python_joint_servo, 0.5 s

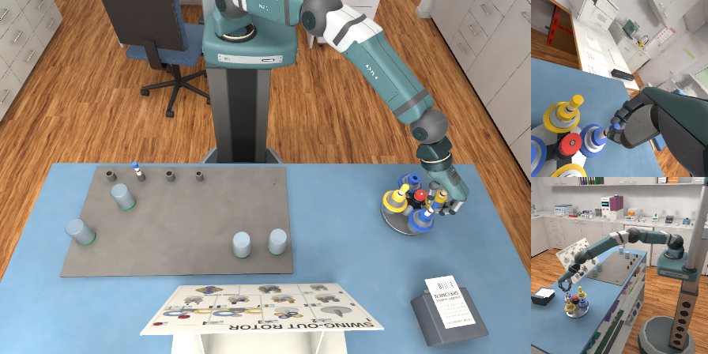R joints -41 68 44 28 -2, 650 532 167, 5 2 -100, 74 67 5, 7, tips 15 33 124, 22 57 125, 4 54 126. Torso joints 748. Base. Camera 1039 51 862, -56 5 -83, 2 100 4
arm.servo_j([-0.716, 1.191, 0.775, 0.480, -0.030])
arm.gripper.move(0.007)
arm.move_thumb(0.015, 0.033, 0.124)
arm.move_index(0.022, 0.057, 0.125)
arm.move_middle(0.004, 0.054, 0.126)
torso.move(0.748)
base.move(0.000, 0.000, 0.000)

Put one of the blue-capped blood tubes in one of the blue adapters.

arm.servo_j([-0.715, 1.207, 0.780, 0.457, -0.031])
arm.gripper.move(0.000)
arm.move_thumb(0.015, 0.041, 0.122)
arm.move_index(0.021, 0.052, 0.123)
arm.move_middle(0.005, 0.051, 0.124)
